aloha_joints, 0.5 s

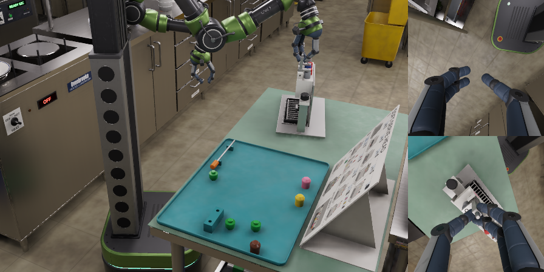R joints -12 26 95 -30 -100 -133, 612 -156 1170, -8 4 -100, -69 72 9, 0, tips 0 -8 145, 12 10 146, -12 -1 143. L joints 2 -27 109 0 -110 0, 250 227 910, 19 1 -98, -98 -4 -19, 20, tips 0 19 145, 12 -18 147, -12 -18 147. Torso joints 841. Base. Camera 287 -1719 1772, -2 86 -51, 100 2 0
[0.034, -0.478, 1.898, 0.001, -1.922, 0.007, 0.16, 0.000, 0.019, 0.145, 0.012, -0.018, 0.147, -0.012, -0.018, 0.147, -0.208, 0.446, 1.649, -0.530, -1.737, -2.325, 0.00, 0.000, -0.008, 0.145, 0.012, 0.010, 0.146, -0.012, -0.001, 0.143, 0.841, 0.000, 0.000, 0.000]

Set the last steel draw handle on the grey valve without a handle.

[0.034, -0.478, 1.898, 0.001, -1.921, 0.007, 0.17, 0.000, 0.019, 0.145, 0.012, -0.018, 0.147, -0.012, -0.018, 0.147, -0.207, 0.452, 1.656, -0.532, -1.748, -2.332, 0.00, 0.000, 0.006, 0.139, 0.012, -0.010, 0.136, -0.012, -0.007, 0.140, 0.841, 0.000, 0.000, 0.000]
